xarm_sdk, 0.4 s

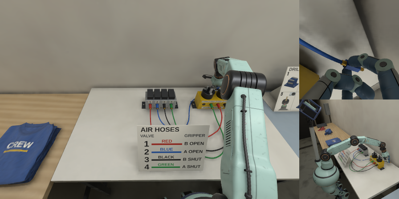R 602 -431 46, 12 -36 -92, 29 -88 38, 19, tips 0 28 100, 11 1 141, -13 3 142. Base. Camera 49 193 670, 66 -15 -74, -22 -98 0
arm.set_servo_cartesian([602.1, -430.7, 46.1, 157.6, -0.2, 18.3])
arm.set_gripper_position(115)
arm.move_thumb(0.0, 28.1, 100.3)
arm.move_index(11.3, 0.9, 140.9)
arm.move_middle(-13.0, 2.6, 142.3)
base.move(0.0, 0.0, 0.0)

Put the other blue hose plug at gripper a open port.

arm.set_servo_cartesian([602.1, -430.7, 63.1, 157.6, -0.2, 18.3])
arm.set_gripper_position(26)
arm.move_thumb(0.0, 28.2, 100.7)
arm.move_index(-6.3, 0.1, 130.7)
arm.move_middle(4.9, 0.5, 132.3)
base.move(0.1, 0.2, 0.0)
